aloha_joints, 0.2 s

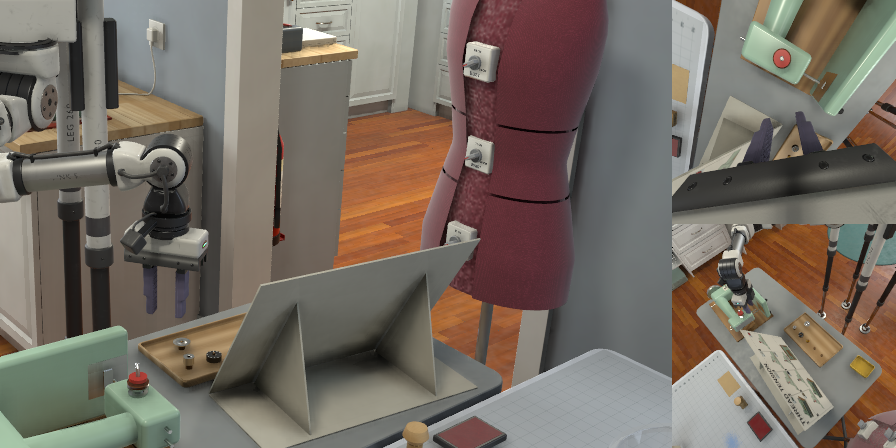R joints 36 85 -81 103 87 -100 -79, 725 126 216, 0 0 -100, -57 -82 0, 33. Torso joints 665. Base. Camera 2052 -251 901, -84 41 -37, 41 91 7
[0.636, 1.487, -1.418, 1.801, 1.525, -1.738, -1.377, 0.30, 0.665, 0.000, 0.000, 0.000]

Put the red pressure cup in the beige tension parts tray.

[0.664, 1.482, -1.418, 1.705, 1.500, -1.733, -1.503, 0.33, 0.665, 0.000, 0.000, 0.000]
